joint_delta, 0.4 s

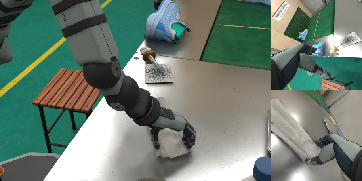R joints 143 29 -48 115 -34 15 -35, 408 -497 15, 5 -2 -100, 97 -25 6, 56, tips 13 5 104, 18 73 105, 3 74 105, -10 74 102. L joints 160 -5 60 105 51 -24 19, 434 -49 235, 0 0 -100, -100 0 0, 81, tips 13 10 103, 18 -89 104, 3 -89 105, -11 -90 102. Torso joints 629. Camera 130 -946 543, 32 75 -58, 90 -43 -5

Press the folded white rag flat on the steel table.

R500502499503498503496491t500506500i500495500m500495500r500495500 L500499500499500500500500
